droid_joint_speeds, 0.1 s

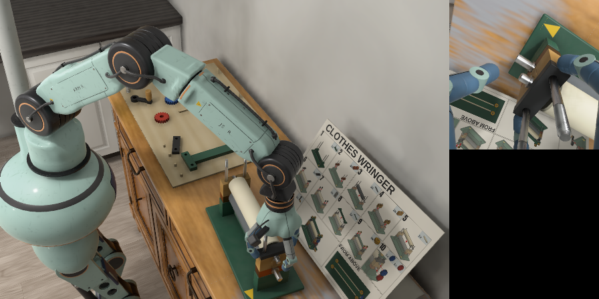R joints 55 46 72 -2 54 -138, 353 -538 158, -1 -13 -99, 10 99 -13, 75, tips 0 -38 145, 44 21 146, -45 21 146. Torso joints 322. Base. Camera -50 -1070 1061, 33 67 -67, 90 -44 1

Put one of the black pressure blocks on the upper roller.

[0.00, 0.02, 0.00, 0.00, -0.02, 0.00, 0.48, 0.000, -0.091, 0.010, 0.080, 0.050, 0.010, -0.080, 0.040, 0.010, 0.000, 0.000, 0.000, 0.00]
